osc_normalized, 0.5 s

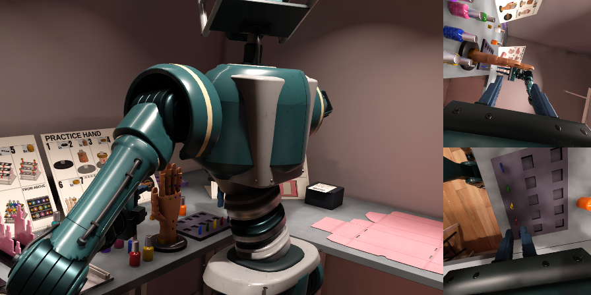R 326 -352 81, 0 0 -100, 100 2 0, 16. L 291 43 183, 38 -93 0, 0 0 100, 56. Base. Camera -479 772 527, 58 -79 -18, -79 -60 7

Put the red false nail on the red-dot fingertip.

[-0.007, 0.004, -0.106, 0.000, 0.000, 0.000, 0.71, 0.000, 0.000, 0.000, 0.000, 0.000, 0.000, -0.02, 0.000, 0.000, 0.000]
